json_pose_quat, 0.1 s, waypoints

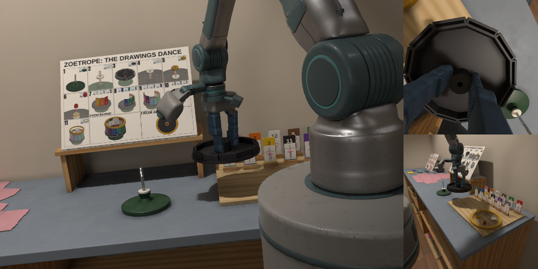R 516 222 878, 0 -1 -100, -61 79 -1, 33. Base. Camera -696 223 1213, 97 4 -23, 1 -99 -11
{"arm": {"position": [0.516, 0.222, 0.878], "rotation": [0.004, 0.322, -0.947, 0.005], "gripper": 0.033}, "base": [0.000, 0.000, 0.000]}

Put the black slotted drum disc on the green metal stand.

{"arm": {"position": [0.499, 0.317, 0.907], "rotation": [0.002, 0.314, -0.949, -0.001], "gripper": 0.025}, "base": [0.001, 0.001, 0.001]}
